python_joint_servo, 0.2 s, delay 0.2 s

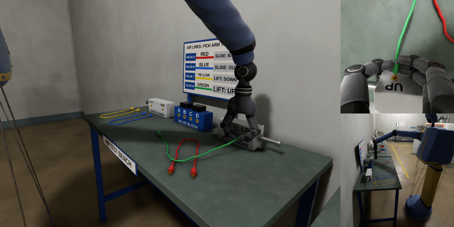R joints 93 51 -123 65 -63 14 16, 844 -642 48, -1 0 -100, -3 100 0, 9, tips 0 -19 159, 15 10 161, -15 14 160. Torso joints 847. Base. Camera 201 -1026 336, 60 76 -25, 79 -62 0
arm.servo_j([1.622, 0.887, -2.139, 1.143, -1.100, 0.240, 0.273])
arm.gripper.move(0.009)
arm.move_thumb(0.000, -0.019, 0.159)
arm.move_index(0.015, 0.010, 0.161)
arm.move_middle(-0.015, 0.014, 0.160)
torso.move(0.847)
base.move(0.000, 0.000, 0.000)

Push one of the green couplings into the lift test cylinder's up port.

arm.servo_j([1.610, 0.868, -2.139, 1.108, -1.096, 0.251, 0.264])
arm.gripper.move(0.000)
arm.move_thumb(0.000, -0.015, 0.157)
arm.move_index(0.015, 0.008, 0.159)
arm.move_middle(-0.015, 0.010, 0.158)
